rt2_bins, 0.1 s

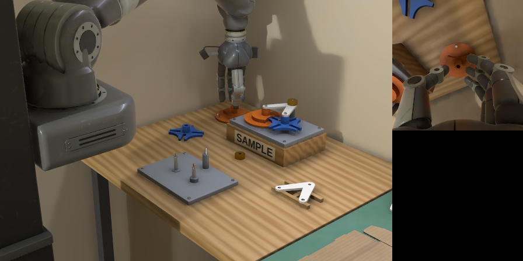R 731 293 64, 0 0 -100, 53 85 -1, 37, tips 0 -31 175, 30 29 178, 0 29 178, -30 29 178. Base. Camera -360 -906 674, 57 72 -41, 78 -62 -1

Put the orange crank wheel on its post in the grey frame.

0 129 128 123 128 128 128 207 128 134 126 128 125 127 128 125 127 128 125 127 128 128 128
